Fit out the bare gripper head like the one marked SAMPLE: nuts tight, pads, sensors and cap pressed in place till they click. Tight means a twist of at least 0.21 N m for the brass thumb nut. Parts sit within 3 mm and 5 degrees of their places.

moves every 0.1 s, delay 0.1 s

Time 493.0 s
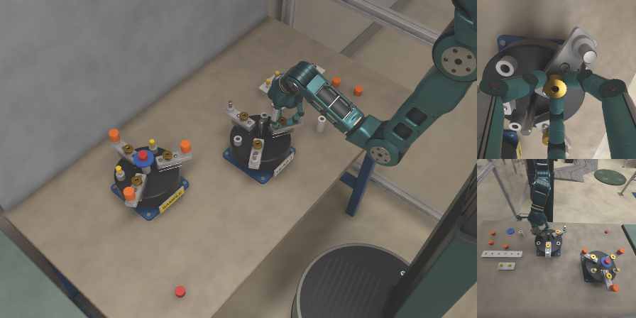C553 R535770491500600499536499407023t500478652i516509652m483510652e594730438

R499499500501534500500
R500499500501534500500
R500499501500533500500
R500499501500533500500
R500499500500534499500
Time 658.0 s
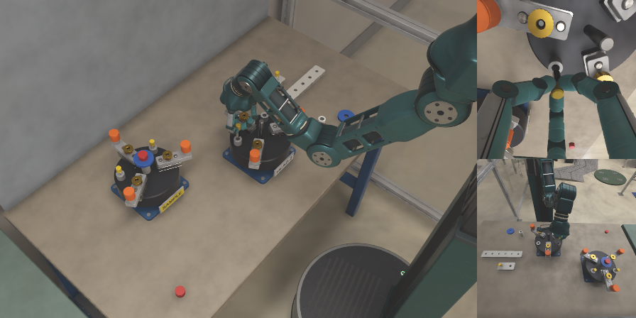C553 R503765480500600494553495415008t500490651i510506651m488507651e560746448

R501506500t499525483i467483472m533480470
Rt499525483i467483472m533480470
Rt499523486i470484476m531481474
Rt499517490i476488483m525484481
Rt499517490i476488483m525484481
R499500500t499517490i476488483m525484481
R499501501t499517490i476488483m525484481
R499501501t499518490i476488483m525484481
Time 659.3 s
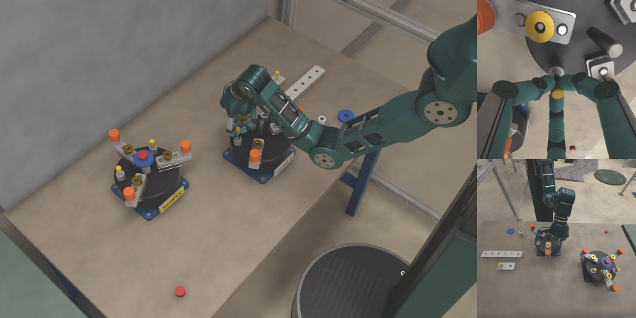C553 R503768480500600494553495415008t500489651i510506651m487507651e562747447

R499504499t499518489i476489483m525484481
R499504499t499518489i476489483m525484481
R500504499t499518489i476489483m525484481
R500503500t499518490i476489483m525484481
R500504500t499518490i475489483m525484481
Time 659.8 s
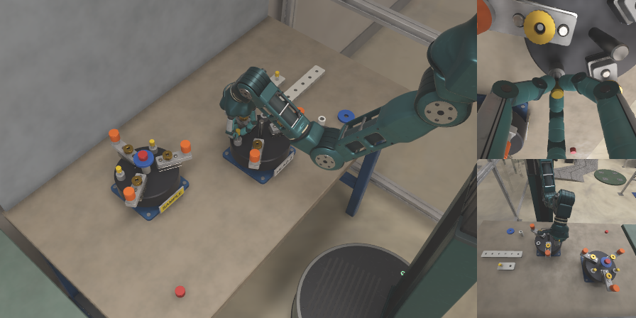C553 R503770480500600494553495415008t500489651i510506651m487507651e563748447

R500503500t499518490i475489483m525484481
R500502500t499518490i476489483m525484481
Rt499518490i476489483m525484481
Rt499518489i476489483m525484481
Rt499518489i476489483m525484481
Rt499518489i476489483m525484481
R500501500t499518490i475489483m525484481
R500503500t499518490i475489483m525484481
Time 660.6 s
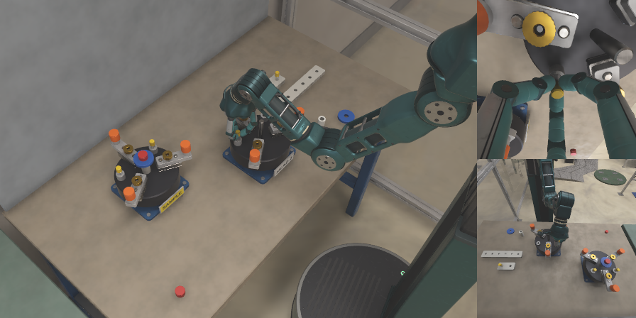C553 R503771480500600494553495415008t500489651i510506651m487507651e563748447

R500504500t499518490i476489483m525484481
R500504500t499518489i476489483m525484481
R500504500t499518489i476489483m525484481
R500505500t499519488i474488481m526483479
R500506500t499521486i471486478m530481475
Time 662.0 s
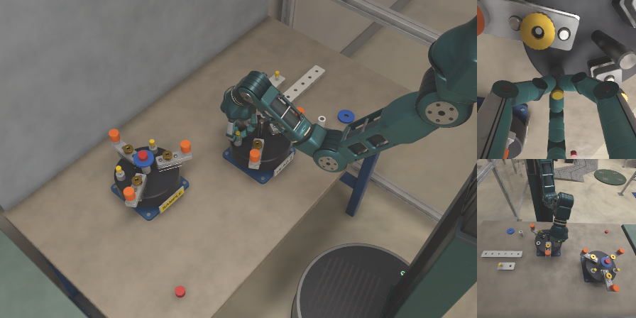C553 R503773480499600494553496415007t500490651i510506651m487507651e564749446

R500500500t499525484i468484473m533479470
R500499500t499525484i468484474m533479470
R500498500t499525484i468485474m533479470
Rt499520488i473488481m529482477
Rt499518490i475489483m527482479
Rt499521487i472487479m530481474
Rt499524484i469485475m533479470
Rt499520488i474488481m528483478
Rt500507497i490496495m510493494
Rt500499500i501500500m499500500
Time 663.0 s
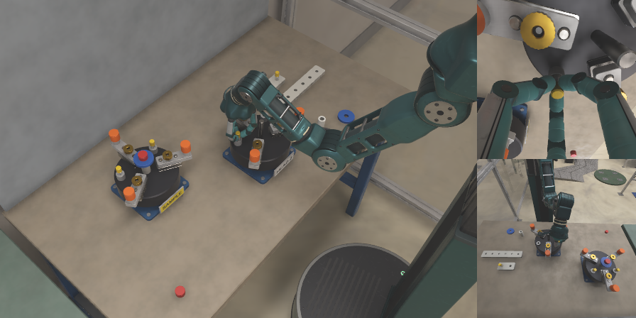C553 R503773480500600494553495415008t500489651i510506651m487507651e564749446

Rt500498500i501501500
Rt500498500i501501500m499501500
Rt500498499i501501499m499501499
Rt500494500i505503500m496503500
Rt500492500i508504500m494504500
Rt500493501i506504501m495503501
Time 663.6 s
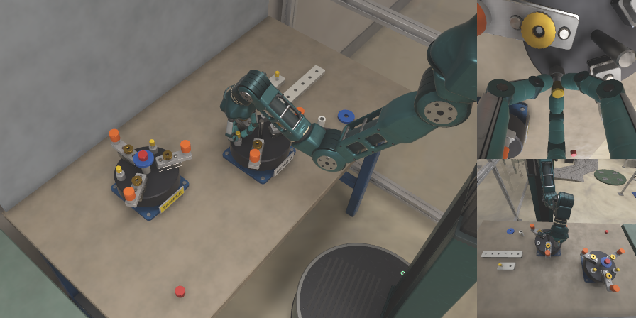C553 R503772480500600494553495415016t500485651i514508651m484509651e564749446

Rt500496501m498501501
Rt500498501
hold
Rt500499500
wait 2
R500496500
R500491500
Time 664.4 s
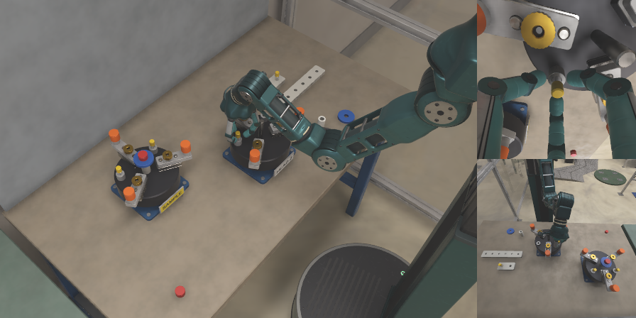C553 R503772480500600494553495415029t500477652i520511652m480512653e564749446

R500486500
R500482500
R500475500
R500469502501501500500
R505470512501502500500
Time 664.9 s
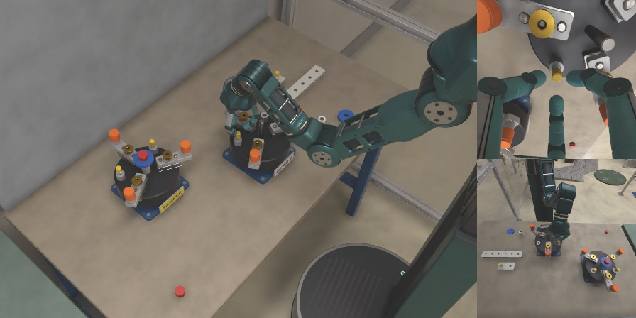C553 R503763481499600494553495415029t500477652i520511652m480512653e560746448

R510475523501504499500
R515486535500506499500
R517496542500508499500
R518502544501508500500
R518503543501508500500
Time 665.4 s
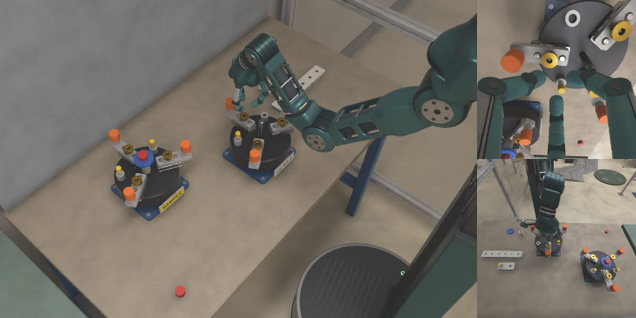C553 R509754496500600495544496410029t500477652i520511652m480512653e558741457

R518503542501508500500
R518504543501507500500
R518506543501507499500
R517508543501506499500
R516510542502506500500
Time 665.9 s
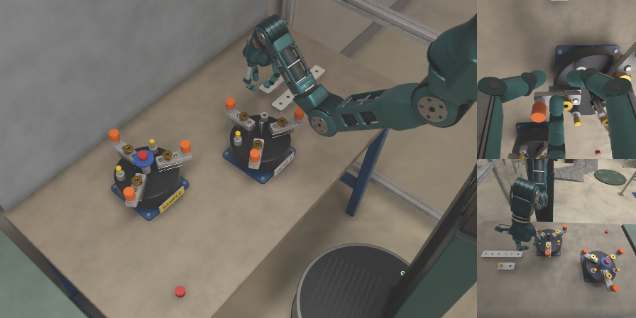C553 R518757519500600496532496405029t500477652i520511652m480512653e562738467

R516512541502505500500
R516513541501505500500
R517514541501504500500
R517516540502504500500
R516516540502504500500
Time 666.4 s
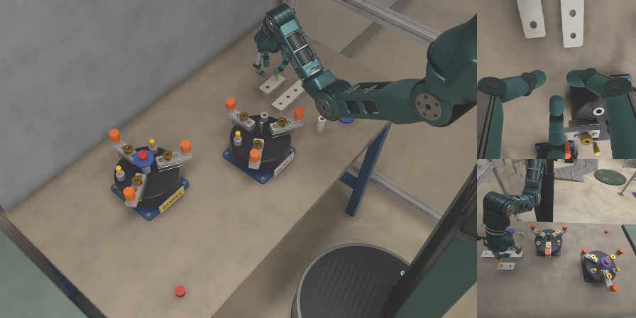C553 R527764541501600498523497403029t500477652i520511652m480512653e567734477

R516518540502504501500
R515519539502503501500
R511521532501503500500
R507521524501502500500
R504520516
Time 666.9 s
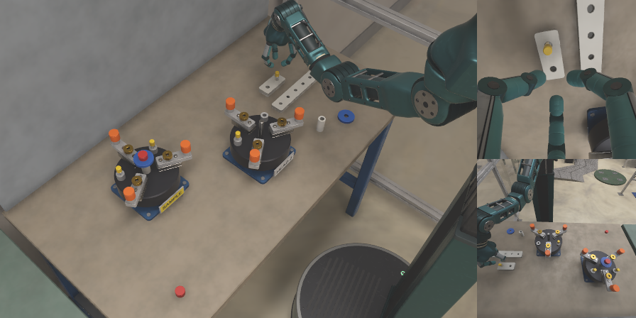C553 R534774560500600499517498401030t500477652i520511652m480512653e571727487

R502518510502501500500
R502514506
R501510505
hold
hold
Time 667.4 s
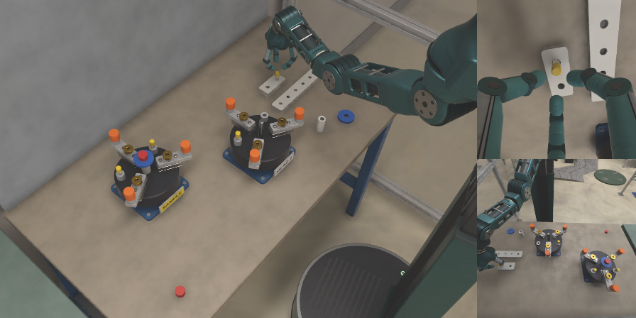C553 R536781565501600500516500401030t500477652i520511652m480512653e571723490

hold
hold
R501504500
R502508501
R502512501
R500514500
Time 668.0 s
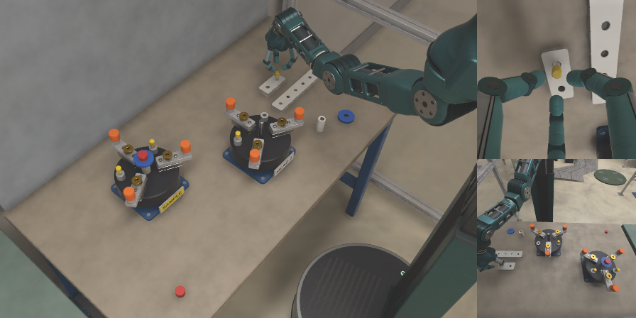C553 R536783565501600500516500401030t500477652i520511652m480512653e571723490

R500516499
R500515499
R500512500
R500509500
hold
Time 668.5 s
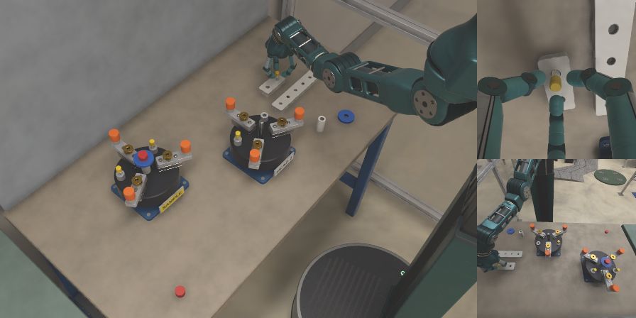C553 R536791565501600500516500401030t500477652i520511652m480512653e571722491

hold
R500500500
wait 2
Rt500502500i498499500m503498500
Rt500505500i496498500m505497500
hold
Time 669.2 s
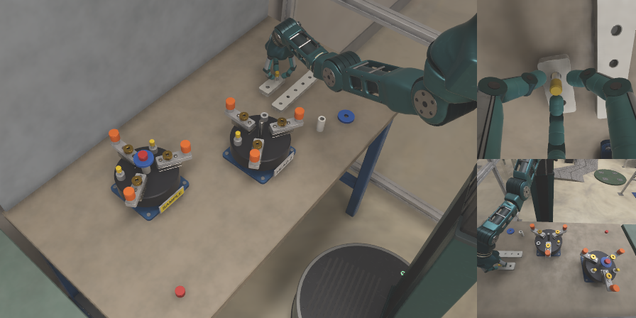C553 R536792565500600500516500401027t500478652i519511652m481511653e571722491

Rt500505500i496498500m505497500
Rt500505500i496498500m505497500
Rt500505500i496498500m505497500
Rt500505500i496498500m505497500
Rt500503500i496497500m503498499
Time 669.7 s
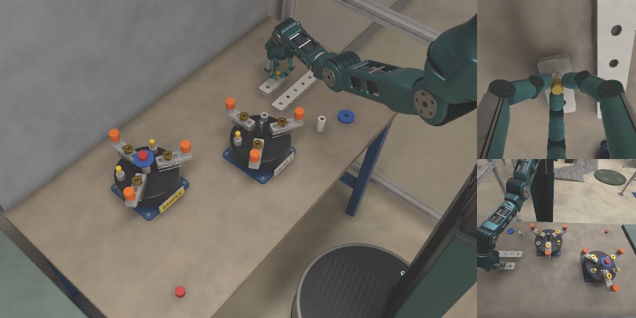C553 R536792565500600500516500401013t500485653i514508653m488507653e571722491

Rt500506497i492495496m509495495
Rt500517490i478488485m523487484
Rt500527482i468481472m533481471
Rt500528480i466480469m535480468
Rt500527481i467481470m534480469
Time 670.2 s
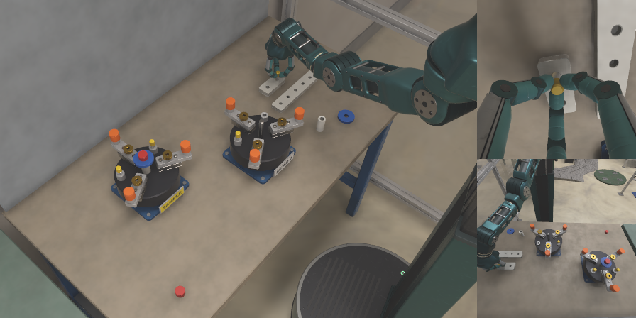C553 R536792565500600500516500401008t500488652i511507652m490506652e571722491

Ri467481471m534481470
hold
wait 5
R500496500
R500493500
R500488499
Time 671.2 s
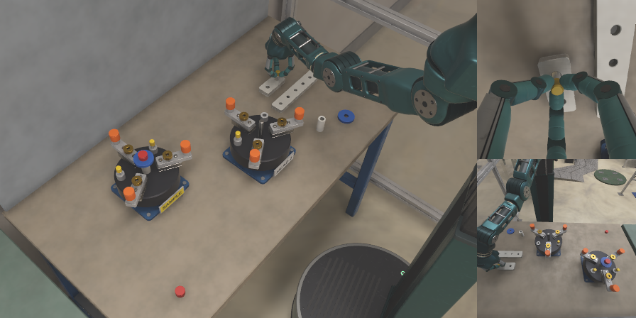C553 R536791565500600500516500401008t500488651i511507652m490506652e571722491

R500484499t500525484i469482474m531482473
R499478497t500519488i475485481m525485481
R498473494t500519489i475486482
R495470485499499500500t500521488i474485480m526485480
R493471474499498500500t500523485i471483476m529483476
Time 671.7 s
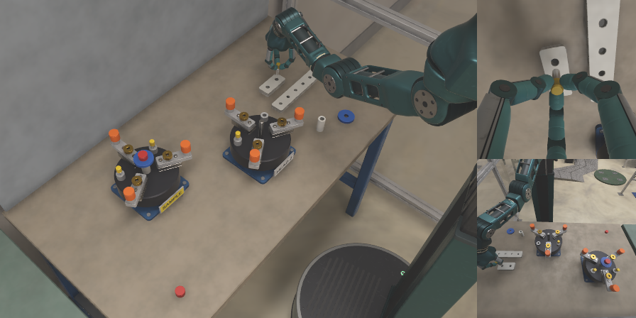C553 R536780563500600501516501401008t500488651i512507652m490506652e572725489

R492475466500497500500t500526483i468481472m532481472
R492478462500496500500t500527481i467481470m533481470
R493479462499496500500t500527482
R493479461499497500500i467481471
R493480461499497500500
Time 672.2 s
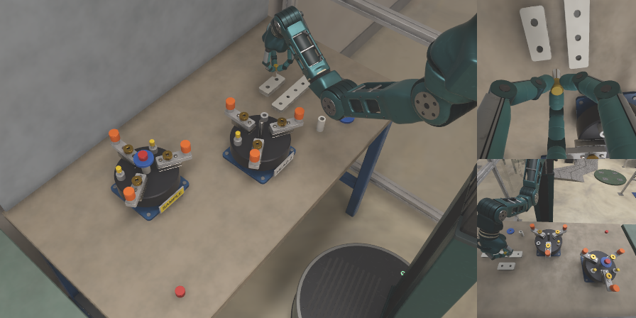C553 R532767545499600501522501402008t500488651i511507651m490506652e571736479

R492482460499497499500
R491483459498496499500
R490485458499496500500
R490490457499496500500
R490494458499497499500
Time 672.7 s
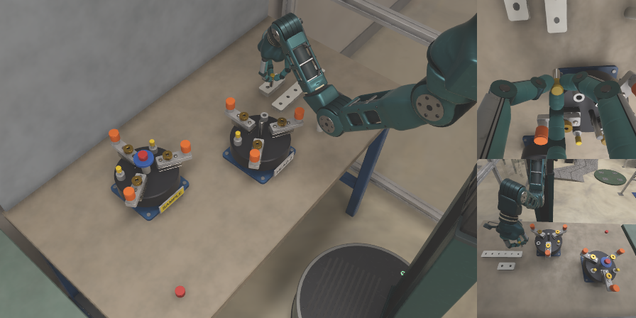C553 R528758524499600501528501404008t500488651i511507651m490506652e569741470

R490497463499497499500
R491499468499497500500
R494501476499498500500t500525484i469482474m531482474
R496501482499498500500t500519489i475485481m524486482
R497501487i476485482
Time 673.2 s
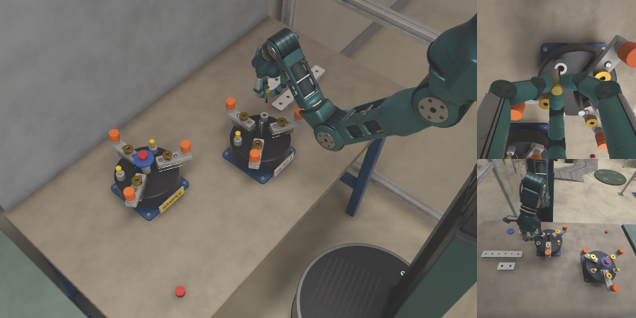C553 R524757507500600500533500405008t500488651i511507652m490506652e567745461

R497500491i476485482
R498500495i476485481
hold
hold
hold
R500503501499499499500
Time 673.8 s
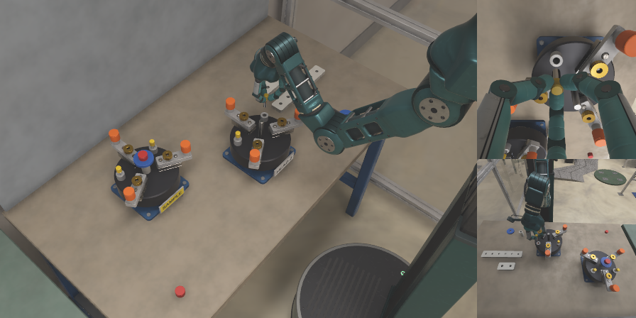C553 R523757503500600500533500406008t500488651i512507651m490506652e566746459

R500507501
R500511501
R500514501499500499500
R500515501
R501513500
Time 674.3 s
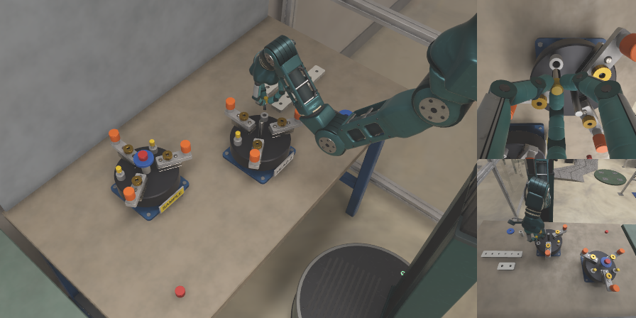C553 R523762504501600498534498406008t500488651i512507651m490506652e568747458

R501511500
R500508500
R500505500i476485482
Ri476485482
Ri476484482m524486483
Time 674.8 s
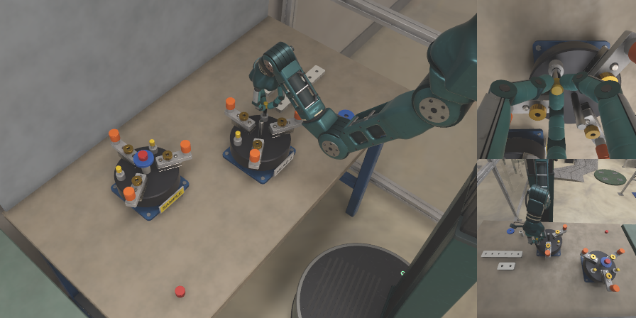C553 R523767504502600498534497406008t500488651i512507651m490506652e570749457

Ri476484482
Ri476484482
Ri476484481m524485482
Ri476484481m524485482
R499501499i476484481m524485482
R499502500i476484482
R500503500i476484482m524485483
R500503500i476484482m524485483
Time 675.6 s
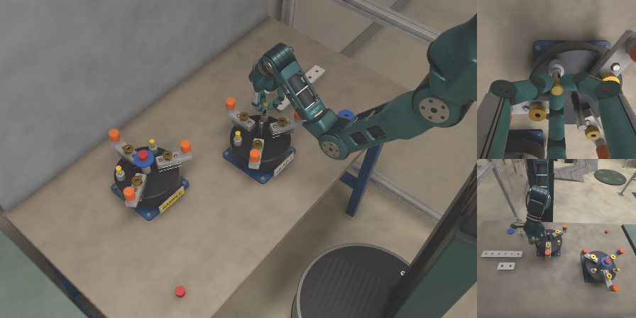C553 R523767504501600498534497406008t500488651i512507651m490506652e570749456

R500503500i476484481m524485482
R500503500i476484481m524485482
R500504500i476484481m524485482
R500504500i476484481m524485482
R500504500i476484481m524485482
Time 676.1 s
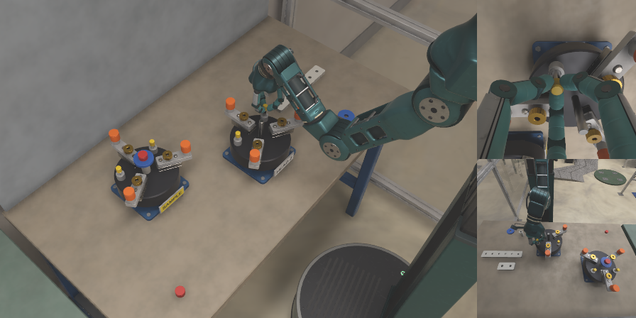C553 R523769504501600498534497406008t500488651i512507651m490506652e570749456

R500503500i476484481m524485482
R500502500i476484481m524485482
Ri476484481m524485482
Ri476484481m524485482
Ri476484481m524485482
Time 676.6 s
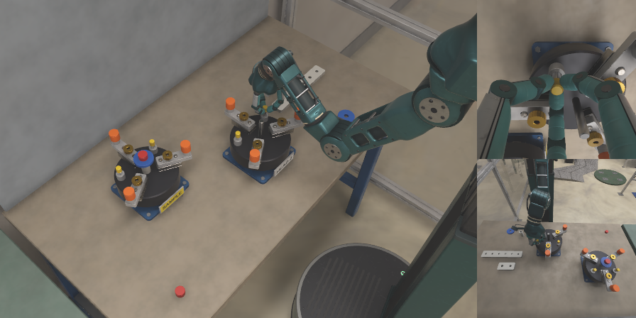C553 R523770504501600498534497406008t500488651i512507651m490506652e571750455

Ri476484481m524485482
R500502500i476484481m524485482
R500504500i476484481m524485482
R500505500i476484481m524485482
R500504501i476484481m524485482
R500504501i476484481m524485482
R500505501t500521488i474483480m525484481
